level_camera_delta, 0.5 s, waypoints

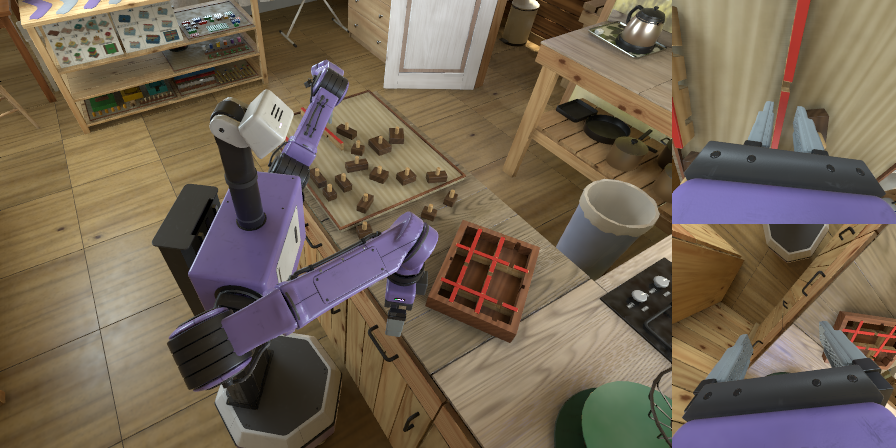R 115 729 421, 0 100 0, 16 0 99, 94. L -48 990 1418, 0 100 0, 82 0 57, 30. Base. Camera 1067, 0 75 66, 100 0 0

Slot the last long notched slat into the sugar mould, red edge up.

R500500500 L495539500
